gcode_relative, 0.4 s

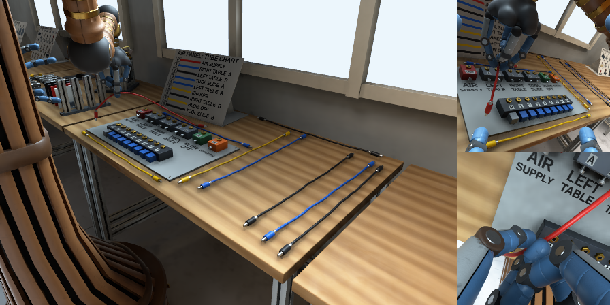R 346 226 151, -4 2 -100, -34 -94 0, 2, tips 0 -10 178, -26 0 114, 0 12 180, 12 0 157. L 122 298 244, 84 -55 2, -19 -26 95, 195, tips 0 110 179, 110 0 179, 0 -109 179, -109 0 179. Camera -220 -1006 505, 63 64 -44, 72 -70 0

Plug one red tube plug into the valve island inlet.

T1 G91 G1 X-0.5 Y5.8 Z-34.5 A-0.5 B-0.3 C0.0 S0.0
T2 G91 G1 X-0.2 Y-0.3 Z0.1
